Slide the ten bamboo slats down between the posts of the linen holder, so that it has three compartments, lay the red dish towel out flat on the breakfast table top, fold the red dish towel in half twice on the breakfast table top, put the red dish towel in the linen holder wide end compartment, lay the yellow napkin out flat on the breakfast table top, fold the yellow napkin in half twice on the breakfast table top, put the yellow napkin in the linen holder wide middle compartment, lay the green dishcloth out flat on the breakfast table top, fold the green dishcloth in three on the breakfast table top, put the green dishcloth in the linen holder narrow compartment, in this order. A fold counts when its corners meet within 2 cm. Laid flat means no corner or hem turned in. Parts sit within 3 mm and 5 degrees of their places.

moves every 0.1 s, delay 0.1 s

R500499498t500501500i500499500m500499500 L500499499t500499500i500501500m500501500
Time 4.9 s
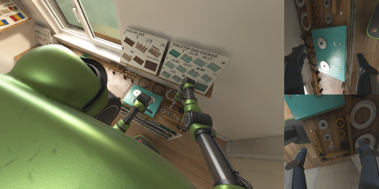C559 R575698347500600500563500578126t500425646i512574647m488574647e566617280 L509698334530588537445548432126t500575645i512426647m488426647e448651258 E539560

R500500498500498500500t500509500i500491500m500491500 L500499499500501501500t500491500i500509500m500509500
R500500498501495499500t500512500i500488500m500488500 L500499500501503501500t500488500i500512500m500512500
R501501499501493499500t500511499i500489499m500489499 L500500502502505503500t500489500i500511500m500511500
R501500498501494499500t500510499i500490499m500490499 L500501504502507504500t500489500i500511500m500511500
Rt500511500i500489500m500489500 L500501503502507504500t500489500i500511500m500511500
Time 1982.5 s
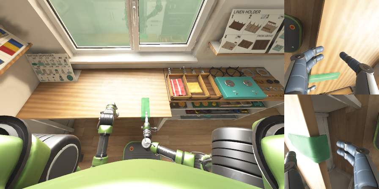C558 R508721313499579562498562421101t500403632i512521647m488521646e580650235 L442690330503594533478468592040t500529645i512472647m488472647e442647209 E500558

R499509503
hold
hold
hold
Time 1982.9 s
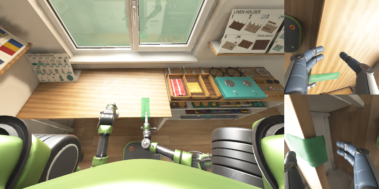C558 R507724314499577564498564423101t500403632i512521647m488521646e578651236 L442690330503594533478468592040t500529645i512472647m488472647e443647209 E500558

hold
R501500503
R501501507
R501501514
R500502519
R500501522
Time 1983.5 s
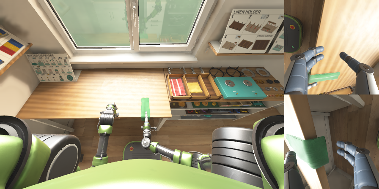C558 R508724315499577564498564423101t500403632i512521647m488521646e577651236 L442690330503594533478468592040t500529645i512472647m488472647e442647209 E500558

R499500522
R499500523
R499500522
R500500520
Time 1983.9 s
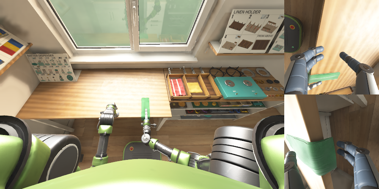C558 R507725323499577564499564423101t500403632i512521647m488521646e573652235 L442690330503594533478468592040t500529645i512472647m488472647e443647209 E500558

R500499517
R501498510
R500496505
R501493501
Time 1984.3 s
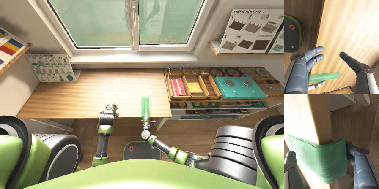C558 R507725328499577564499564423101t500403632i512521647m488521646e569653235 L442690330503594533478468592040t500529645i512472647m488472647e443647209 E500558

R500491500
R500491496
R500492493
R500493489
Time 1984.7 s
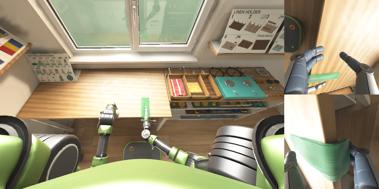C558 R507722329499577564498564423101t500403632i512521647m488521646e570652234 L442690330503594533478468592040t500529645i512472647m488472647e443647209 E500558

R500493488
R500492488
R500492489499500500500
R500491491
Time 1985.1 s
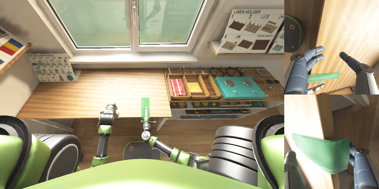C558 R507720325499577564498564423101t500403632i512521647m488521646e573652234 L442690330503594533478468592040t500529645i512472647m488472647e443647209 E500558

R500490492498500500500
R500489494498500500500
R500488495497500500500
R500488497497500500500
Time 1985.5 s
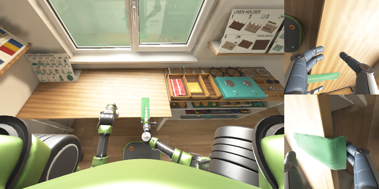C558 R507717323499578563498563422101t500403632i512521647m488521646e575651233 L442690330503594533478468592040t500529645i512472647m488472647e443647209 E500558

R500488498497500500500
R500488499497500500500
R500488499
R500488499498500500500
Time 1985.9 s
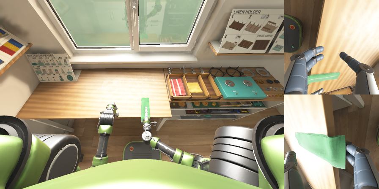C558 R507714322499580560498560420101t500403632i512521647m488521646e577651232 L442690330503594533478468592040t500529645i512472647m488472647e443647209 E500558

R500488500498500500500
R500489500
R500490501498500500500
hold
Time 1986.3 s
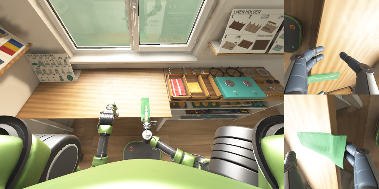C558 R507710322499581558498558419101t500403632i512521647m488521646e577650231 L442690330503594533478468592040t500529645i512472647m488472647e442647209 E500558

hold
hold
hold
Rt500510507i500498500m500498500
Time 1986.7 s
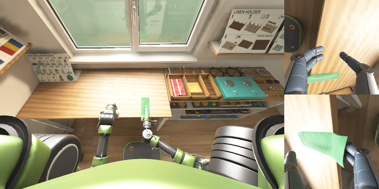C558 R507709322499582557498557418101t500403632i512521647m488521646e578650231 L442690330503594533478468592040t500529645i512472647m488472647e443647209 E500558

Rt500522513
Rt500517509
Rt500525510
Rt500533509
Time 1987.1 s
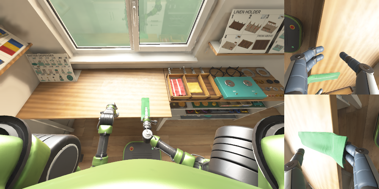C558 R507709322499582557498557418081t500422643i512520646m488520646e578650231 L442690330503594533478468592040t500529645i512472647m488472647e443647209 E500558

Rt500533507
Rt500533502
Rt500533498
Rt500532495
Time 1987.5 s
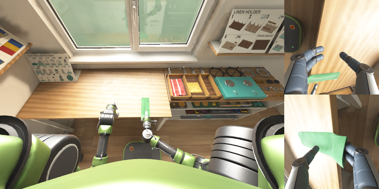C558 R507709322499582557498557418040t500462651i512519646m488519646e578650231 L442690330503594533478468592040t500529645i512472647m488472647e443647209 E500558

Rt500529492
hold
hold
R499500495t500502501i500496500m500497500
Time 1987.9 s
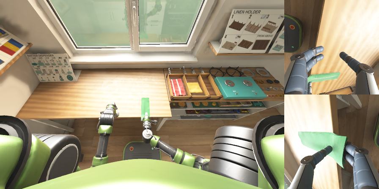C558 R507709322499582557498557418007t500495644i512519646m488519646e578650231 L442690330503594533478468592040t500529645i512472647m488472647e443647209 E500558

R499500492i500495500m500496500
R500500492t500501502i500495500m500496500
R500500495t500503501i500495500m500496500
Ri500495500m500496500
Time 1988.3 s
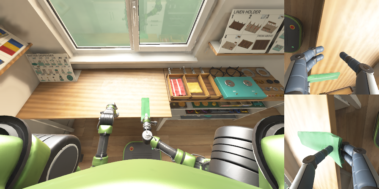C558 R507709320499582557499557418002t500496646i512515647m488516646e578650231 L442690330503594533478468592040t500529645i512472647m488472647e443647209 E500558

Ri500495500m500495500
Ri500494499m500495500
Ri500493499m500494500
Ri500493499m500493499
Ri500492499m500492499
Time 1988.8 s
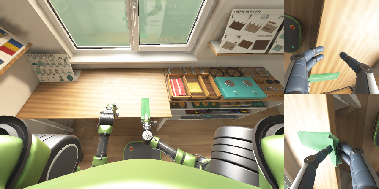C558 R507709320499582557498557418000t500495647i512512648m488513648e579650231 L442690330503594533478468592040t500529645i512472647m488472647e443647209 E500558

Ri500492499m500492499
Ri500496498m500492499
Rm500491498
Rt500506498i500494498m500495498
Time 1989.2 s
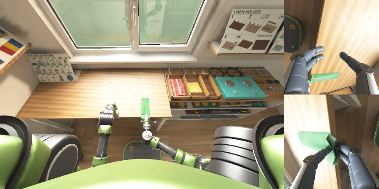C558 R507709320499582557498557418000t500494648i512510649m488510649e579650231 L442690330503594533478468592040t500529645i512472647m488472647e442647209 E500558

Rt500516492i500486495m500488494
Rt500526484i500477490m500479489
Rt500533477i500472485m500473485
hold
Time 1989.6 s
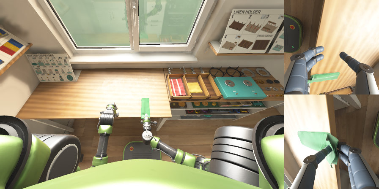C558 R507709320499582557498557418000t500495647i512509648m488509648e579650231 L442690330503594533478468592040t500529645i512472647m488472647e443647209 E500558

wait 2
R500497499 L500497499
R500494500 L499494499
R500489502499500500500 L498488499
R501485504498500500500 L497484500
R501481506 L497482500
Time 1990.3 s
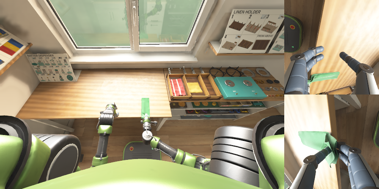C558 R507707320499582557499557418000t500496647i512508648m488508648e579650231 L442689329503594533477468592040t500529645i512472647m488472647e443647209 E500558

R501478508498500500500 L497482500
R500475510498500500500 L496482500
R499473511497500500500 L496483499
R499470514497500500500 L496484500
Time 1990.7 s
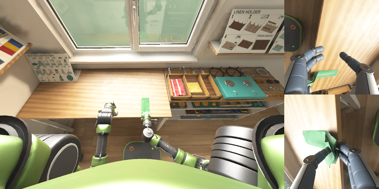C558 R507701322499584555499555416000t500496646i512508648m488508648e578650230 L441683330503594533478468592040t500529645i512472647m488472647e443647209 E500558

R499468516497500500500 L497486500
R500466520497500500500 L498489500
R501465524497500500500 L499493499
R501464527
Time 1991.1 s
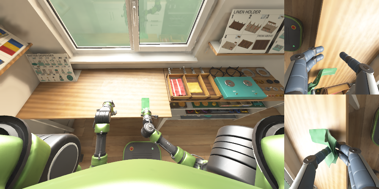C558 R507692327499585552498552415000t500496646i512508648m488508648e575651229 L440679330503594533478468592040t500529645i512472647m488472647e444648210 E500558

R500464529498500500500
R500463531498500500500
R501463532498500500500
R501465533498500500500 L500500500
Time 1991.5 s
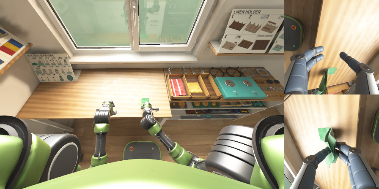C558 R507680336499587549498549413000t500496646i512508648m488508648e567652232 L440678329503594533478468592040t500529645i512472647m488472647e444648210 E500558

R500467533498500500500
R500469533
R500471532
R501473531
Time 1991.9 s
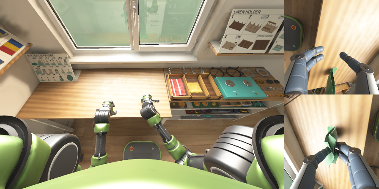C558 R507670347499588547498547412000t500496646i512508648m488508648e559654240 L440678330503594533478468592040t500529645i512472647m488472647e444648210 E500558

R502475529
R502476526
R502477523
R501478520501500500500
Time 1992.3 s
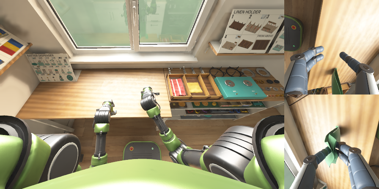C558 R507662356499588547499547412000t500496646i512508648m488508648e552654248 L440678329503594533478468592040t500529645i512472647m488472647e444648210 E500558

R501479517502500500500
R500481514
R500482512503500500500
R500482510
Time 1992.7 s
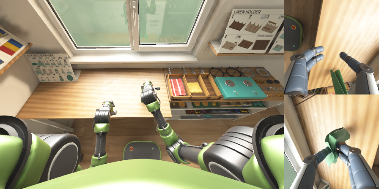C558 R508656362499588548499548412000t500496646i512508648m488508648e549654254 L440678329503594533478468592040t500529645i512472647m488472647e444648210 E500558

R501482508503500500500
R501481504
R501481502502500500500
R500480501502500500500
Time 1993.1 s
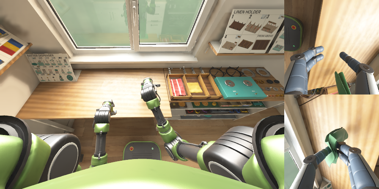C558 R508650365499586550499550413000t500496646i512508648m488508648e547653258 L440678329503594533478468592040t500529645i512472647m488472647e444648210 E500558

R500480501
R500480500502500500500
R500480500
R500483500
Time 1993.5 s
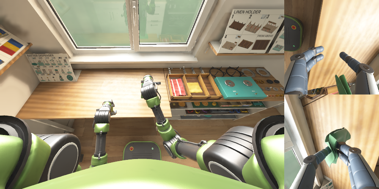C558 R508644366499586552499552414000t500496646i512508648m488508648e545653260 L440678329503594533478468592040t500529645i512472647m488472647e444648210 E500558

R500487500501500500500
R500491500
hold
hold
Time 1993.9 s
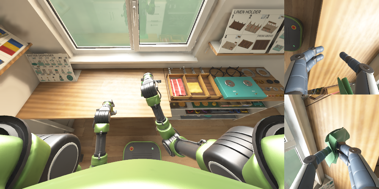C558 R507640367499585553499553415000t500496646i512508648m488508648e544652262 L440678329503594533477468592040t500529645i512472647m488472647e444648210 E500558

hold
hold
hold
R501499498
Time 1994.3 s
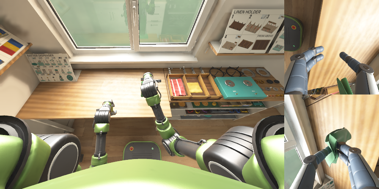C558 R507639367499585553499553415000t500496646i512508648m488508648e544652263 L440678329503594533477468592040t500529645i512472647m488472647e444648210 E500558

hold
hold
hold
hold
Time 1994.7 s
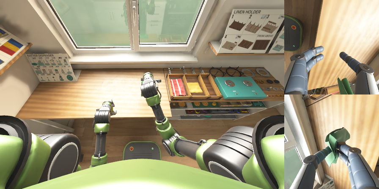C558 R508639366499585553499553415000t500496646i512508648m488508648e544652263 L440678329503594533478468592040t500529645i512472647m488472647e444648210 E500558

hold
hold
hold
hold
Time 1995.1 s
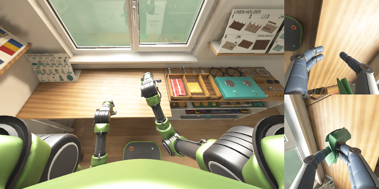C558 R508639366499585553499553415000t500496646i512508648m488508648e544652263 L440678329503594533477468592040t500529645i512472647m488472647e444648210 E500558

B500498500
B501493500
B502486500
B503479500
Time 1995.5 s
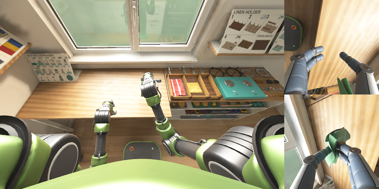C558 R508639367499585553499553415000t500496646i512508648m488508648e545652263 L440678330503594533477468592040t500529645i512472647m488472647e445648210 E500558

B504472500
B504466500
B505460500
B506454500
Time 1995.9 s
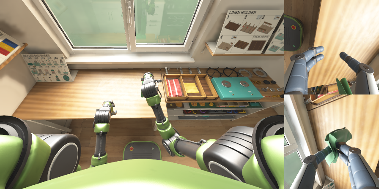C558 R508639366499585553499553415000t500496646i512508648m488508648e545652262 L441678329503594533478468592040t500529645i512472647m488472647e445648210 E500558

B507448500
B507444500
B508440500
B509436500
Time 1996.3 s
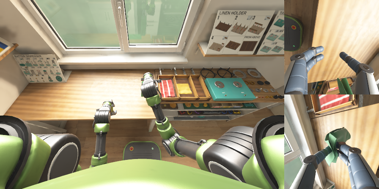C558 R508639366499585553499553415000t500496646i512508648m488508648e544652263 L440678329503594533477468592040t500529645i512472647m488472647e445648210 E500558

B509432500
B509429499
B510427499
B510425500
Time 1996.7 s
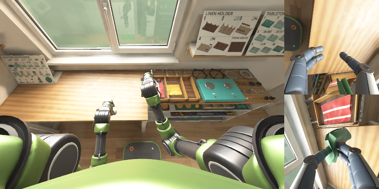C558 R508639366499585553499553415000t500496646i512508648m488508648e544652262 L440678329503594533477468592040t500529645i512472647m488472647e445648210 E500558

B510424500
B510424500
R501499498 B510425500
B510425500
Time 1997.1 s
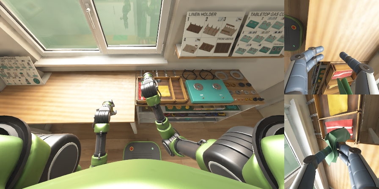C558 R507639366499585553499553415000t500496646i512508648m488508648e544652263 L440678329503594533478468592040t500529645i512472647m488472647e444648210 E500558

B510427500
B510429500
B509432500
B508435500
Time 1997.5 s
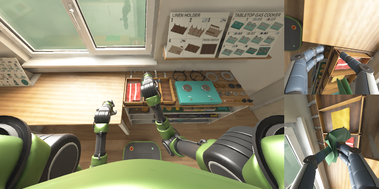C558 R507639366499585553499553415000t500496646i512508648m488508648e543652262 L440678329503594533478468592040t500529645i512472647m488472647e444648210 E500558

B508439500
B508443499
B507448499
B506453500
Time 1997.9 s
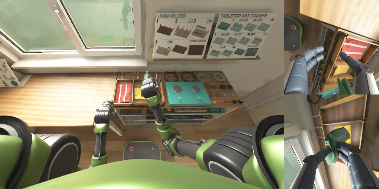C558 R507639366499585553499553415000t500496646i512508648m488508648e543652263 L440678329503594533478468592040t500529645i512472647m488472647e444648210 E500558

B505459500
B504465500
B504472500
B503479500
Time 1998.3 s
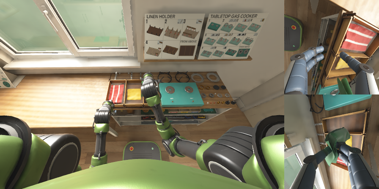C558 R507639366499585553499553415000t500496646i512508648m488508648e543652262 L440678329503594533478468592040t500529645i512472647m488472647e443648210 E500558

B502485500
B501492500
hold
hold
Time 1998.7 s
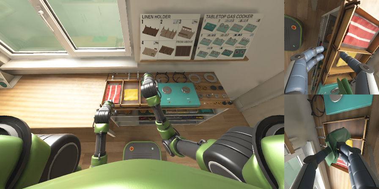C558 R507639366499585553499553415000t500496646i512508648m488508648e543652262 L440678329503594533478468592040t500529645i512472647m488472647e444648210 E500558

hold
hold
hold
hold
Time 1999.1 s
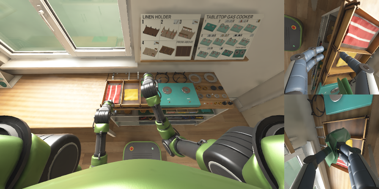C558 R508639366499585553499553415000t500496646i512508648m488508648e544652262 L440678329503594533477468592040t500529645i512472647m488472647e445648210 E500558

hold
hold
hold
hold
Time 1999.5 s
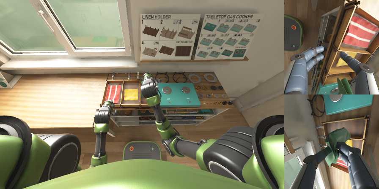C558 R508639366499585553499553415000t500496646i512508648m488508648e544652262 L440678329503594533477468592040t500529645i512472647m488472647e444648210 E500558

hold
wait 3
R501500502501500500500
R502501507502500500500
R503502513504500500500
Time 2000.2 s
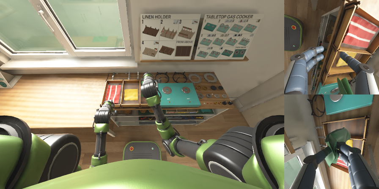C558 R508639367499585553499553415000t500496646i512508648m488508648e544652262 L440678329503594533477468592040t500529645i512472647m488472647e444648210 E500558

R504504519505500500500
R505506522506500500500
R505507523506500500500
R504509522506500500500
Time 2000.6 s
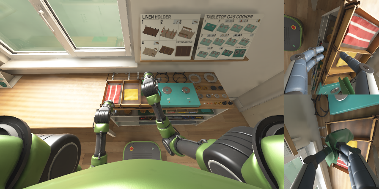C558 R509641373499582557499557418000t500496646i512508648m488508648e544652263 L440678329503594533478468592040t500529645i512472647m488472647e444648210 E500558

R503510521507500501500
R503512521507500500500
R503513521507500500500
R502514521507500500500
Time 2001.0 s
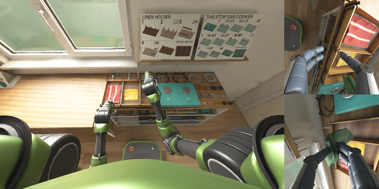C558 R510644380499578563499563422000t500496646i512508648m488508648e545652264 L440678329503594533478468592040t500529645i512472647m488472647e444648210 E500558

R500514520507500500500
R500513519508500500500
R500512517508500500500
R501511515507500500500
